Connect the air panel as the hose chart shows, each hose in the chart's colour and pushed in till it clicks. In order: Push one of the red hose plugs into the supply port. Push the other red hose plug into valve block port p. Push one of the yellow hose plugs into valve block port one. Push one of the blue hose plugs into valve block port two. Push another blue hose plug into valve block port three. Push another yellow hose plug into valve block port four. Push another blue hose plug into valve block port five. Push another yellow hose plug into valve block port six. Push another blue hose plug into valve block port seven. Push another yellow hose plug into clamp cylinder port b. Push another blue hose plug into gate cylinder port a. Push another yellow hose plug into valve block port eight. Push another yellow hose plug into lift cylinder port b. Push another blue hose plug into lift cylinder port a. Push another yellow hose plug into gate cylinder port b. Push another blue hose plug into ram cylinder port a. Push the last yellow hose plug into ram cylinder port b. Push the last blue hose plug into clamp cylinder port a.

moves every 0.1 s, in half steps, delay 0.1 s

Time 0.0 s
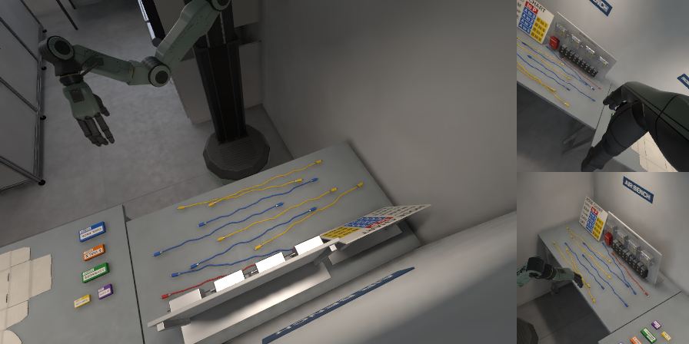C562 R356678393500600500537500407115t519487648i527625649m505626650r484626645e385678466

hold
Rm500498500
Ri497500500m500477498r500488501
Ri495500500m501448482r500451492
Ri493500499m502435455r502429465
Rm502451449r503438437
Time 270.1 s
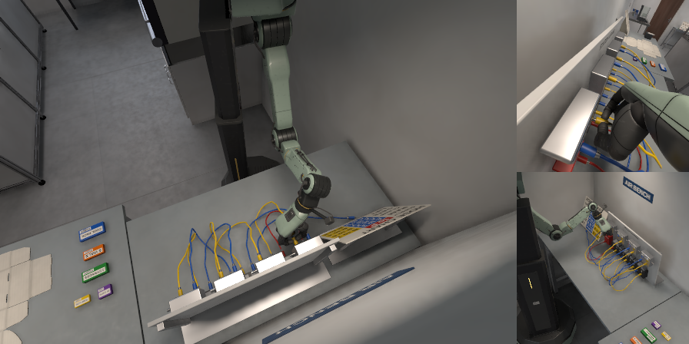C562 R530734304525594476408516465000t522544628i525569631m508554576r487552567e524715407

R507500491
R509500492
R509498492
R509498492
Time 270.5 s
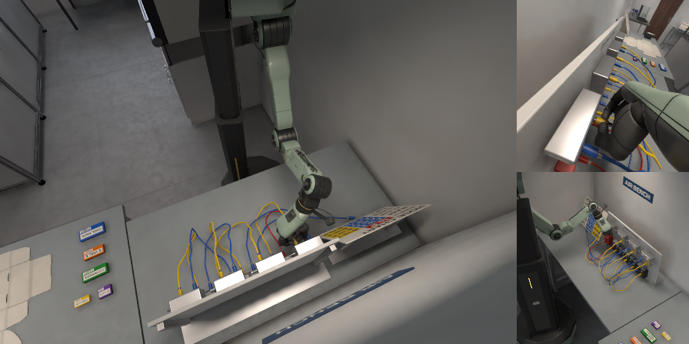C562 R531734303525594476408516465000t522544628i524569631m508554576r487552567e524714406

hold
hold
R514500487
R520502485
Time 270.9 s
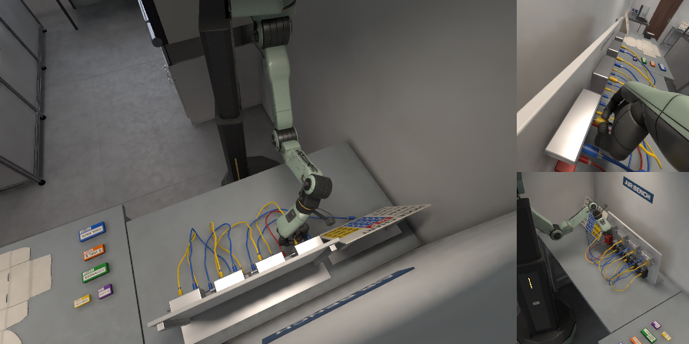C562 R531734303525594476408516465000t522544628i524569631m508554576r487552567e524714406

R521502480t505520489i505478486
R521502478t504520489i505478486
R517500483
R516496485
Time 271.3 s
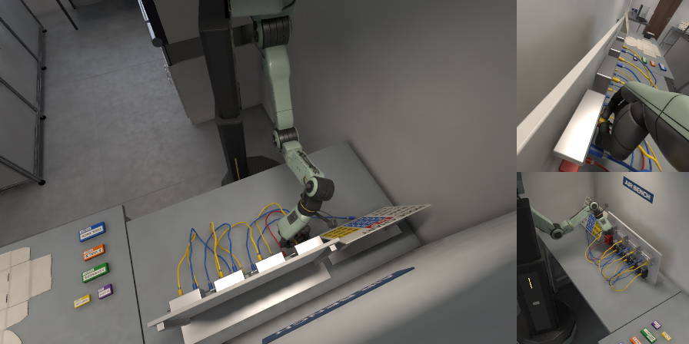C562 R532734301525594476407516466000t520545627i524570631m508554576r487552567e525713404

R511498492
R504502499
R501502504
R499502508
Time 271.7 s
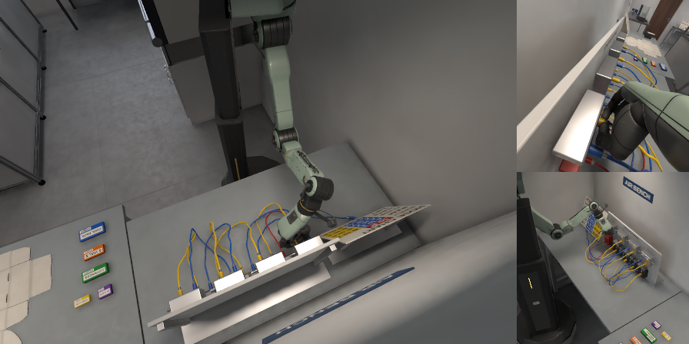C562 R532734301525593475408516465000t521545628i524570631m508554576r487552567e525713405

hold
hold
R501502506
hold
Rt502515491i503483490
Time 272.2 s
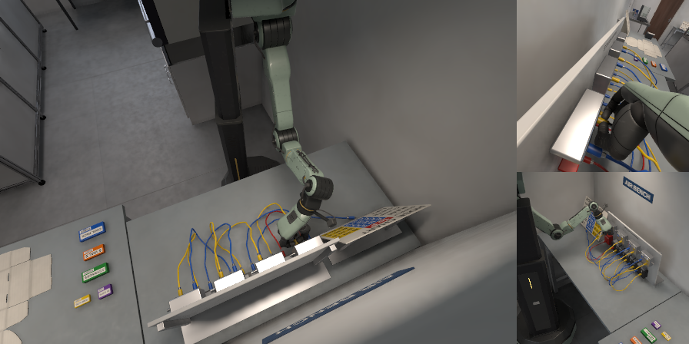C562 R532734302525594475408516465000t522545628i524569631m508554576r487552567e524714406

Rt501505497i501494497
Rt499500500i499500500
Rt499499500i497501500
Ri499501500
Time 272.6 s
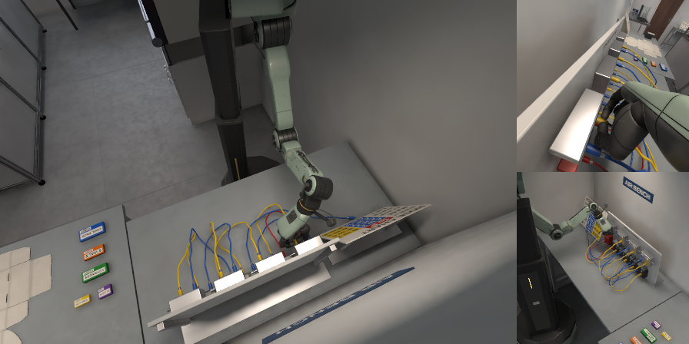C562 R532734302525594476408516465000t522544628i525570632m508554576r487552567e524714406

Rt500498500i500501500
Rt500496500i499503499
Rt500495500i499504499
Rt500497500
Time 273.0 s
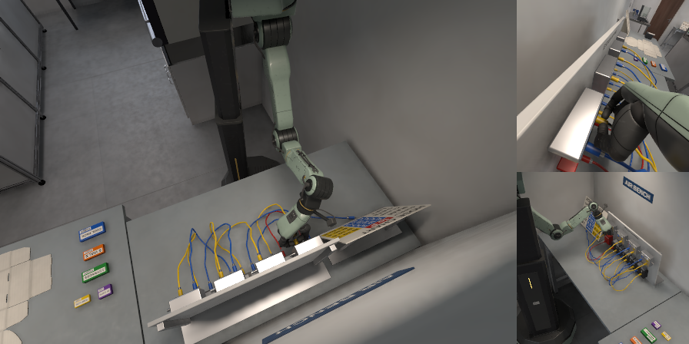C562 R532734302525594476408516465002t522542628i524573631m508554576r487552567e524714406

Ri500501500m500499504r500498504
R500498500i500499500m500499508r500498506
R496486503m500498509r500499506
R491474510m500500507r500499507
